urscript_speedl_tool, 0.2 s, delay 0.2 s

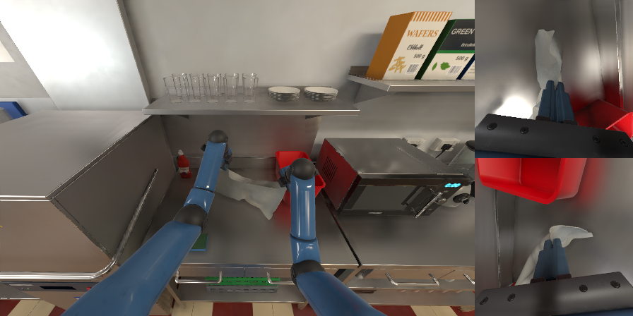R 212 515 525, 0 84 55, 37 51 -78, 2. L -67 514 646, 5 94 35, 51 -32 80, 3. Camera 773, 0 58 82, 100 0 0

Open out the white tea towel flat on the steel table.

speedl(in_tool([0.031, -0.053, -0.040, 0.10, 0.04, 0.00]), a=5) # right
rq_move(248) # right
speedl(in_tool([0.122, 0.054, -0.024, -0.29, 0.18, 0.35]), a=5) # left
rq_move(242) # left
